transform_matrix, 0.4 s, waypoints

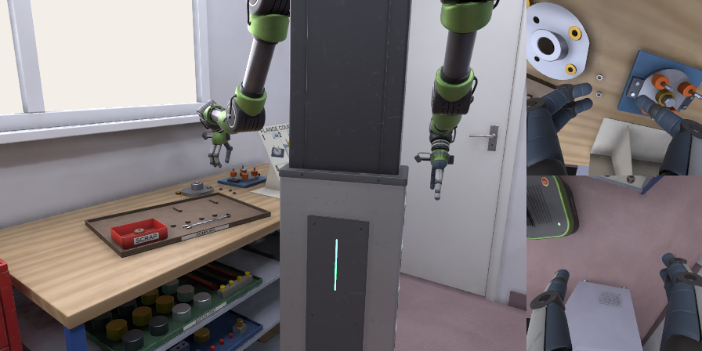R 600 -220 45, 0 0 -100, 100 0 0, 126, tips 0 -75 146, 12 74 147, -12 74 147. L 532 611 106, 5 0 -100, 99 -9 5, 58, tips 0 38 137, 12 -37 137, -12 -36 138. Base. Camera -929 -129 436, 91 35 -23, 35 -94 -1
right matrix: 0.000 1.000 -0.003 0.600 1.000 0.000 -0.001 -0.220 -0.001 -0.003 -1.000 0.045; gripper: 0.126; thumb: 0.000 -0.075 0.146; index: 0.012 0.074 0.147; middle: -0.012 0.074 0.147
left matrix: 0.092 0.994 0.051 0.532 0.996 -0.092 -0.001 0.611 0.003 0.050 -0.999 0.106; gripper: 0.058; thumb: 0.000 0.038 0.137; index: 0.012 -0.037 0.137; middle: -0.012 -0.036 0.138
base: 0.000 0.000 0.000

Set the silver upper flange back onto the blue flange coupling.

right matrix: 0.000 1.000 -0.002 0.600 1.000 0.000 -0.001 -0.220 -0.001 -0.002 -1.000 0.045
left matrix: 0.208 0.977 0.041 0.450 0.978 -0.208 -0.004 0.660 0.005 0.041 -0.999 0.080; gripper: 0.050; thumb: 0.000 0.032 0.134; index: 0.012 -0.031 0.135; middle: -0.012 -0.033 0.137
